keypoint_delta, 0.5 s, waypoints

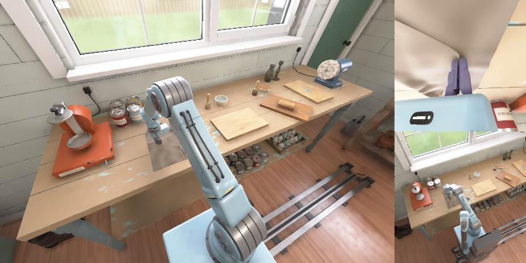R -227 630 560, -2 100 -3, -79 -3 -62, 2. Base. Camera 1526, 0 70 71, 100 0 0

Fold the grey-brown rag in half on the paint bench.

R519451523500499502508500506 B500500500
